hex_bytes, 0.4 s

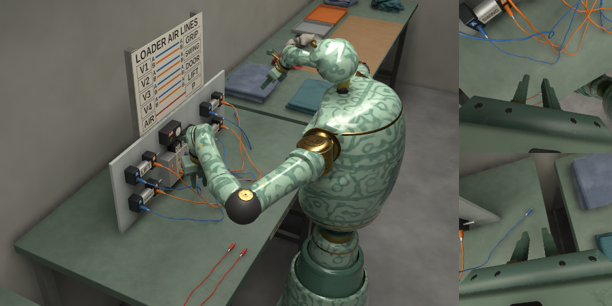R 173 1050 2067, -51 82 26, 45 0 89, 26. L -88 1013 1291, -6 98 20, 95 -1 31, 26. Base. Camera 1234, 1 57 82, 100 -1 0

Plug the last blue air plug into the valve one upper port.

800800800800800800C2A800800800800800800C4380096C800
